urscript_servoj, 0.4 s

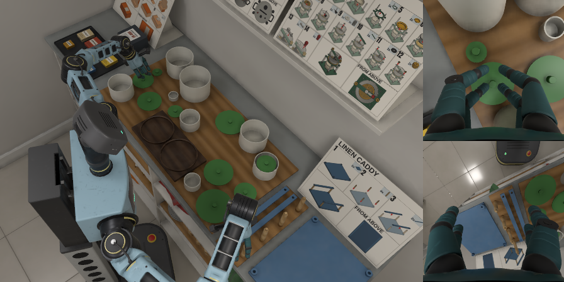R joints 102 62 -81 112 -77 106 143, 420 -248 275, 0 0 -100, 0 100 0, 112, tips 19 -66 131, 19 66 131, -19 66 131, -19 -66 131. L joints 87 114 -108 72 -61 55 -145, 261 715 67, 41 -1 -91, -2 -100 1, 14, tips 19 16 131, 19 -15 131, -19 -16 131, -19 16 131. Torso joints 682. Base. Camera 189 -650 1492, 17 53 -83, 97 -25 4
servoj([1.7812, 1.0753, -1.4141, 1.9558, -1.3427, 1.8471, 2.4910]) # right
rq_move(0) # right
set_thumb([0.019, -0.066, 0.131]) # right
set_index([0.019, 0.066, 0.131]) # right
set_middle([-0.019, 0.066, 0.131]) # right
set_ring([-0.019, -0.066, 0.131]) # right
servoj([1.5147, 1.9973, -1.8812, 1.2592, -1.0665, 0.9627, -2.5262]) # left
rq_move(222) # left
set_thumb([0.019, 0.016, 0.131]) # left
set_index([0.019, -0.015, 0.131]) # left
set_middle([-0.019, -0.016, 0.131]) # left
set_ring([-0.019, 0.016, 0.131]) # left
set_torso([0.682])
set_base([0.000, 0.000, 0.0000])

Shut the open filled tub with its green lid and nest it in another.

servoj([1.5170, 1.9912, -1.8980, 1.2439, -1.0601, 0.9512, -2.5372]) # left
rq_move(223) # left
set_thumb([0.019, 0.015, 0.131]) # left
set_middle([-0.019, -0.015, 0.131]) # left
set_ring([-0.019, 0.015, 0.131]) # left
set_base([0.000, 0.000, -0.0001])
